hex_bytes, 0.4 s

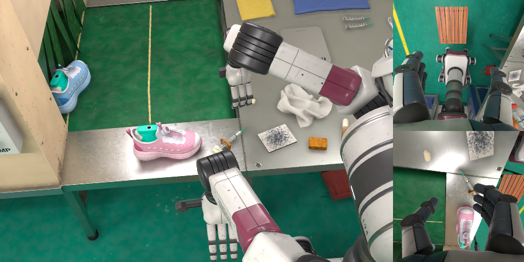R 62 1140 1035, 0 100 0, 25 0 -97, 71, tips 0 -51 145, 23 38 147, 0 38 147, -23 38 147. L -6 1011 507, 0 100 0, -6 0 100, 126, tips 0 76 145, 23 -74 147, 0 -74 147, -23 -74 147. Camera 1322, -5 79 62, 100 6 0

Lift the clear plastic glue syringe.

7AE87A9417FF80565CA048008998088007D28018007D28018007D2801800800800800800800000800800800800800800800800800800800800
